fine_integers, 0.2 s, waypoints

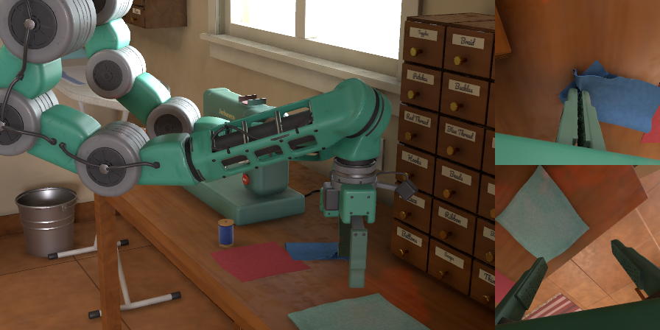R 457 -306 170, 0 0 -100, 0 -100 0, 104. L 523 129 3, 1 0 -100, -99 -13 -1, 4. Base. Camera 266 -1377 659, 3 96 -29, 100 -3 0
45662,-30646,17011,31408,-5,24,10400,52268,12865,323,-23559,20714,-57,410,0,0,0

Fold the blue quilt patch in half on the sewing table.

45607,-30661,16991,31415,-6,2,10400,52200,12864,271,-23577,20768,14,3188,5,21,3
